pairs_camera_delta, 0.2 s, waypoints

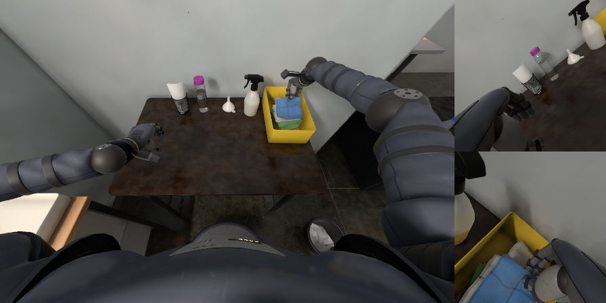R 315 -268 767, 4 59 80, 1 -80 59, 0, tips 15 42 122, 21 57 124, 4 58 125, -13 54 122, -28 55 109. L -264 -39 587, 3 22 97, -8 97 -22, 40, tips 15 -19 124, 21 -74 125, 4 -74 125, -13 -75 121, -28 -77 110. Base. Head 0 57. Camera 1301, 0 -54 -84

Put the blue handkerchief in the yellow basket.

R: position x=+0 y=-1 z=+8 grip=+1 thumb thumb_x=+1 thumb_y=+7 thumb_z=-2 index index_x=+0 index_y=-6 index_z=-2 middle middle_x=+0 middle_y=-3 middle_z=-1 ring ring_x=+0 ring_y=+0 ring_z=+0 little little_x=+0 little_y=+0 little_z=+0 | L: position x=+0 y=+0 z=+0 grip=+1 thumb thumb_x=+0 thumb_y=+0 thumb_z=+0 index index_x=+0 index_y=+0 index_z=+0 middle middle_x=+0 middle_y=+0 middle_z=+0 ring ring_x=+0 ring_y=+0 ring_z=+0 little little_x=+0 little_y=+0 little_z=+0
